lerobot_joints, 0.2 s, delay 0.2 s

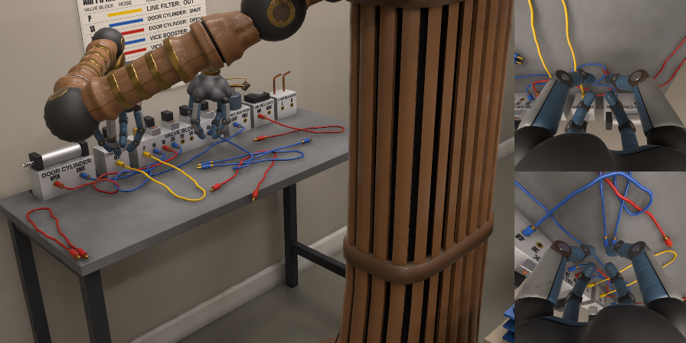R joints 26 84 -107 101 78 -68 -28, 649 5 107, 6 10 -99, -27 96 8, 33, tips 0 -26 179, 27 0 179, 0 27 179, -27 0 179. L joints 60 66 -88 109 65 -98 1, 649 306 148, 5 0 -100, -71 70 -3, 33, tips 0 26 179, 26 0 179, 0 -27 179, -27 0 179. Torso joints 384. Base. Camera -836 1109 766, 69 -60 -40, -67 -74 -4
{"right_j1.pos": 26.1, "right_j2.pos": 84.4, "right_j3.pos": -106.8, "right_j4.pos": 100.9, "right_j5.pos": 78.5, "right_j6.pos": -68.2, "right_j7.pos": -28.1, "right_grip.pos": 17, "right_thumb_x.pos": 0.0, "right_thumb_y.pos": -26.3, "right_thumb_z.pos": 178.8, "right_index_x.pos": 26.8, "right_index_y.pos": 0.3, "right_index_z.pos": 178.7, "right_middle_x.pos": -0.3, "right_middle_y.pos": 26.6, "right_middle_z.pos": 178.9, "right_ring_x.pos": -26.5, "right_ring_y.pos": 0.1, "right_ring_z.pos": 179.0, "left_j1.pos": 60.1, "left_j2.pos": 65.7, "left_j3.pos": -87.5, "left_j4.pos": 108.9, "left_j5.pos": 65.3, "left_j6.pos": -97.8, "left_j7.pos": 1.3, "left_grip.pos": 17, "left_thumb_x.pos": 0.0, "left_thumb_y.pos": 25.9, "left_thumb_z.pos": 179.1, "left_index_x.pos": 26.4, "left_index_y.pos": 0.0, "left_index_z.pos": 179.0, "left_middle_x.pos": 0.0, "left_middle_y.pos": -26.8, "left_middle_z.pos": 178.9, "left_ring_x.pos": -26.7, "left_ring_y.pos": 0.0, "left_ring_z.pos": 178.9, "t1.pos": 383.8, "forward.pos": 0.0, "left.pos": 0.0, "turn_left.pos": 0.0}

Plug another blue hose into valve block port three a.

{"right_j1.pos": 25.5, "right_j2.pos": 84.1, "right_j3.pos": -106.8, "right_j4.pos": 101.1, "right_j5.pos": 79.3, "right_j6.pos": -66.8, "right_j7.pos": -35.7, "right_grip.pos": 17, "right_thumb_x.pos": 0.0, "right_thumb_y.pos": -27.0, "right_thumb_z.pos": 178.6, "right_index_x.pos": 26.7, "right_index_y.pos": 0.3, "right_index_z.pos": 178.7, "right_middle_x.pos": -0.3, "right_middle_y.pos": 26.5, "right_middle_z.pos": 178.8, "right_ring_x.pos": -26.6, "right_ring_y.pos": -0.3, "right_ring_z.pos": 178.9, "left_j1.pos": 60.1, "left_j2.pos": 65.7, "left_j3.pos": -87.6, "left_j4.pos": 108.8, "left_j5.pos": 65.2, "left_j6.pos": -97.7, "left_j7.pos": 1.3, "left_grip.pos": 17, "left_thumb_x.pos": 0.0, "left_thumb_y.pos": 25.4, "left_thumb_z.pos": 179.2, "left_index_x.pos": 26.3, "left_index_y.pos": 0.0, "left_index_z.pos": 179.0, "left_middle_x.pos": -0.2, "left_middle_y.pos": -26.8, "left_middle_z.pos": 178.8, "left_ring_x.pos": -27.0, "left_ring_y.pos": 0.2, "left_ring_z.pos": 179.0, "t1.pos": 385.2, "forward.pos": 0.0, "left.pos": 0.0, "turn_left.pos": 0.0}
